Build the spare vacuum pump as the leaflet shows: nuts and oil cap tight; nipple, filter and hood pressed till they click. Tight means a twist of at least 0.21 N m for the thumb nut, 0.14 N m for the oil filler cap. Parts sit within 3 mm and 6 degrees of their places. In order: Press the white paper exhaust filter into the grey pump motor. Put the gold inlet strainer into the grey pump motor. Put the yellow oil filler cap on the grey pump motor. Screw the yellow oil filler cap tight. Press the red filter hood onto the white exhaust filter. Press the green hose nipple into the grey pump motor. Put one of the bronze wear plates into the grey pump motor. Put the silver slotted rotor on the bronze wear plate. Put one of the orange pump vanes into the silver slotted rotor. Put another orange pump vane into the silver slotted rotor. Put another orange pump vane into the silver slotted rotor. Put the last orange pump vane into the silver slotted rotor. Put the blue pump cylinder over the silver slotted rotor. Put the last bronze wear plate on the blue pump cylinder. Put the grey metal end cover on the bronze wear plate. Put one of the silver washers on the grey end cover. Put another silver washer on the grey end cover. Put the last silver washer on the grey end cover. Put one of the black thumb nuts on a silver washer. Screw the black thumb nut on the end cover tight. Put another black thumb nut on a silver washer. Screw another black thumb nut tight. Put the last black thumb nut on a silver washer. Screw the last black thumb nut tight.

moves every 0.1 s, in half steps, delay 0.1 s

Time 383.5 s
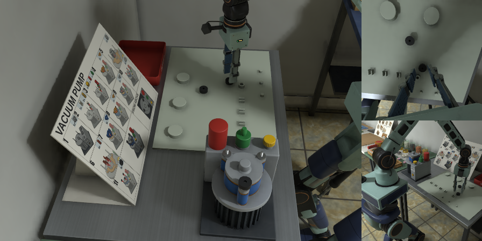C546 R534706490501600499472501596039e566574438

R500520500
R500510500
hold
hold
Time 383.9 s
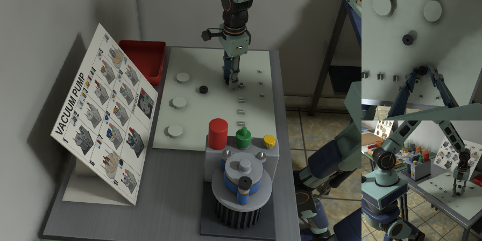C546 R534710490500600500472500596039e565576439

hold
hold
R500500500500500500461
hold
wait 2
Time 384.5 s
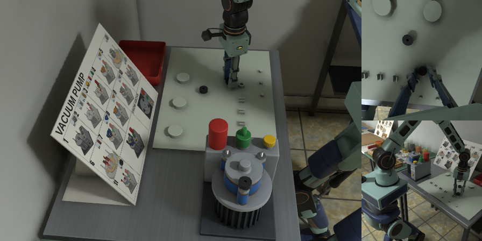C546 R534710490500600500472500596027e565576439

hold
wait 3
R500494500
R500484500
R501472498
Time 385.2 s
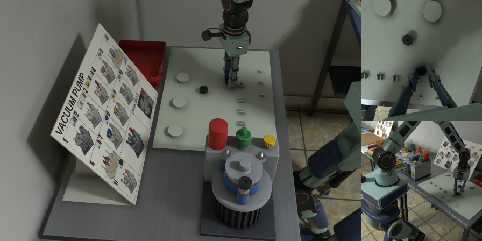C546 R534709490500600500472500596027e566575439

R501462498
R500448494
R498440487
R496436468500492500500
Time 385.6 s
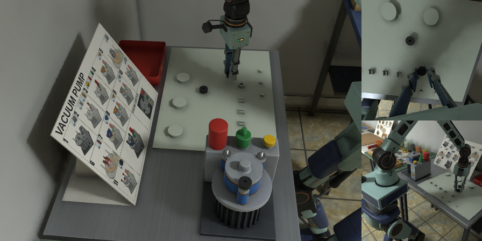C546 R534701490500600500472500596027e569571436

R494436447500486500500
R493440435501484498500e538464451
R494448431500482497500
R491450431498482499500
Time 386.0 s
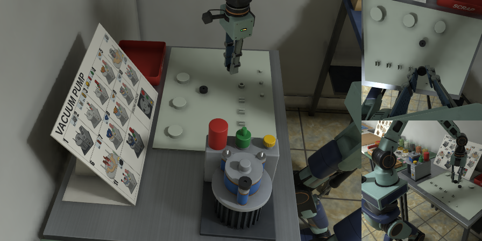C546 R533685478500600501462499593027e580560424

R491452431498484499500
R488450429498484499500
R487452427498484499500
R488450429498482499500
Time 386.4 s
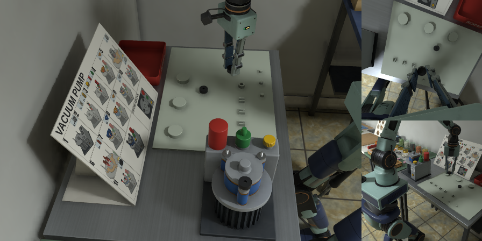C546 R530674462500600501451499587027e590554418

R491448428498482499500
R491450431497484500500
R491450431499484502500
R491448428500482500500
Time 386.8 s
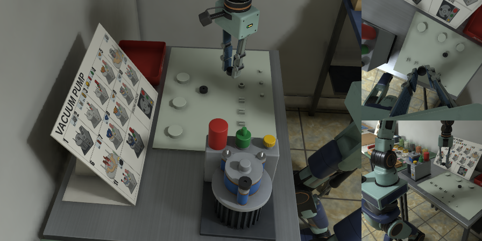C546 R529665449500600500441500581027e598551416

R494450425498482499500
R493460422498482499500
R493472422498484499500
R490480417498484499500
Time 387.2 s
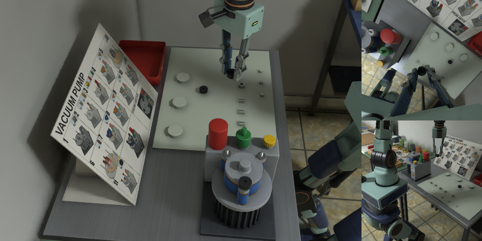C546 R527653430500600500430500571027e607549414

R487488412500482500500
R489496413500482500500
R490500411498482499500
R491502413497484500500
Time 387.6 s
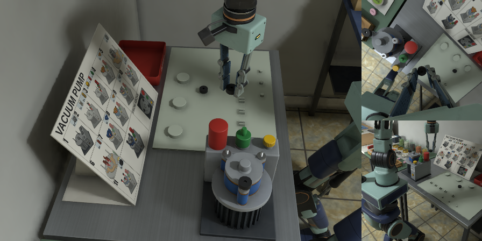C546 R525651414500600501422500563027e607549412

R491504413499484502500
R490502414499484502500
R489502419500484500500e485510468
R490514430498486499500
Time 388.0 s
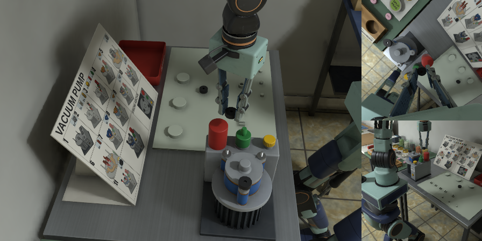C546 R523652395500600501415500552027e604550407

R491528444497488500500
R494538471499494502500
R499540489
R500530497
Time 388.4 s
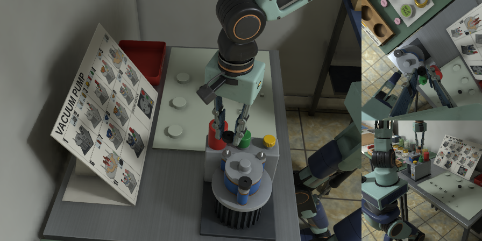C546 R521658383500600501411500545027e599553401

R500518500
R502508501
hold
R499500502
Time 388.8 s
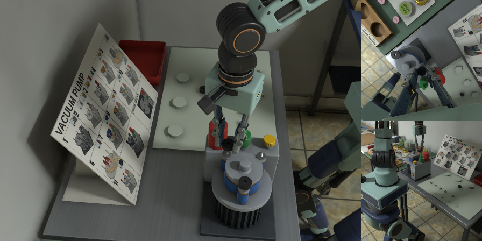C546 R521662382500600500411500545027e598553401

hold
hold
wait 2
R500502497
R498502496
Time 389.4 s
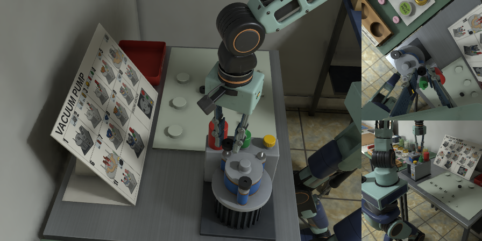C546 R521662383500600500411500545027e598553401

R498504496
R498504499
R498504499
R500506500
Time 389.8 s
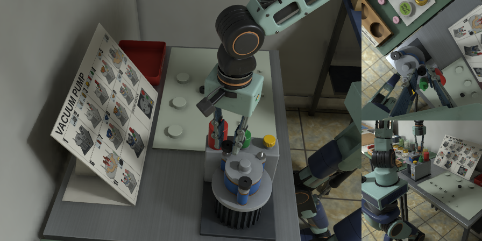C546 R521663382500600500411500545027e597554400

R500506500
R500506500
R498508499
R498508499
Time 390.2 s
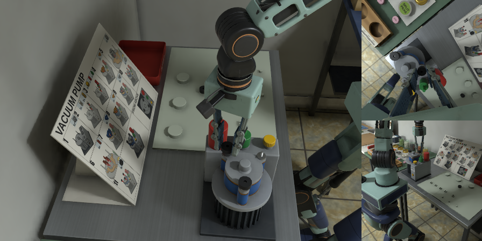C546 R521664382500600500411500545027e597554400

R498508499
R500508497
R500500500
R498500499
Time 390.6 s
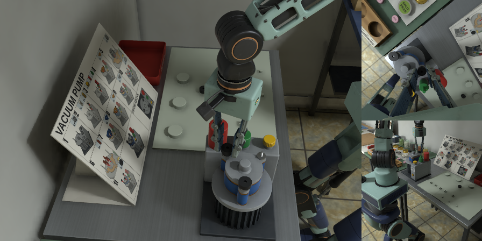C546 R521665382500600500411500545027e597554399

hold
hold
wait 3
R500500497500510500500
R500502497500524500500
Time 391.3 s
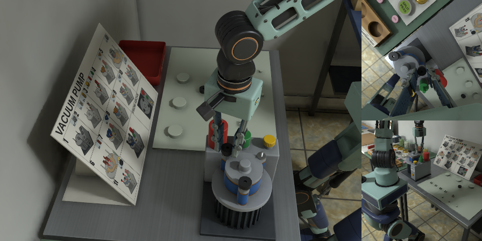C546 R521665382500600501411500546027e596554399

R500502497499542502500
R500504497499556502500
R500504497500572500500
R500502497500586500500
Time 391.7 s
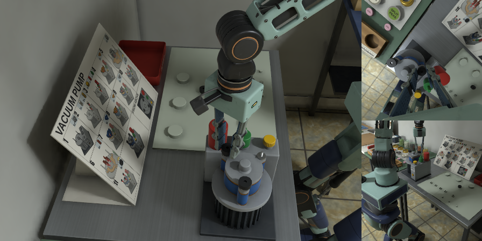C546 R521665382500600500433500574027e597554398

R500502497500590500500
R500502497500592500500
R500502497500592500500
R500504497500594500500
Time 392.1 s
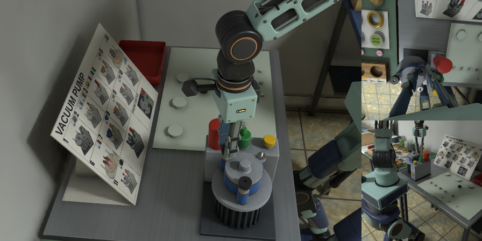C546 R520665382500600500493500600027e597555396

R500502497500592500500
R501502496500590500500
R501502496500592500500
R501502496500592500500
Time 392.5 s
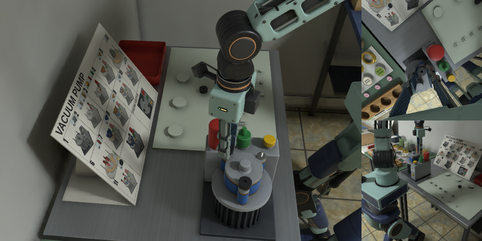C546 R520665383500600500559500581027e598555393

R501502496500592500500
R501504496500592500500
R500502494500592500500
R500502494500594500500
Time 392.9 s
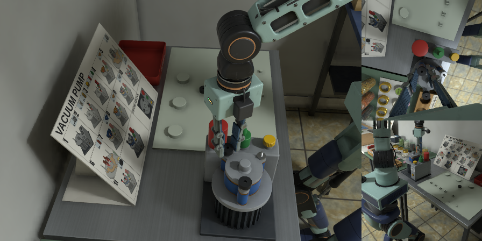C546 R521665383500600500597500526027e599556389

R500502494499594502500
R500502494499592502500
R498502496500592500500
R498502496500582500500
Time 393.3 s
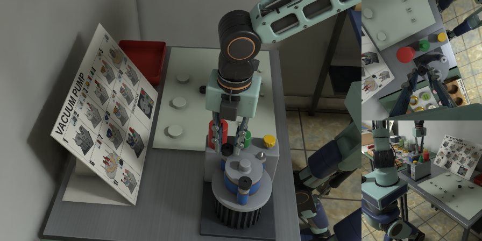C546 R521665383500600500591500458027e600558384

R498502496499574502500
R498502496499556502500
R498502496500540500500
R498502496500522500500
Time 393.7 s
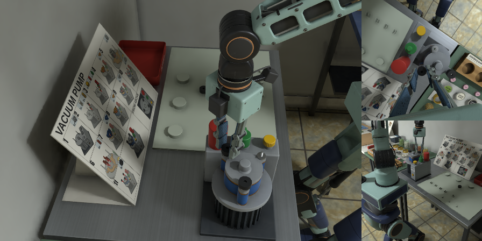C546 R521665383500600500560500420027e601559381

hold
hold
R498500499500500500500
hold
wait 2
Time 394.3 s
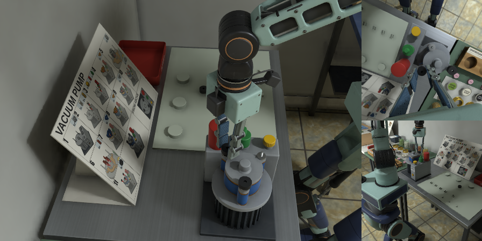C546 R521665383500600500555500417027e601559381

R500500500
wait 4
R500500500500500500515
R500500500500500500508
hold
hold
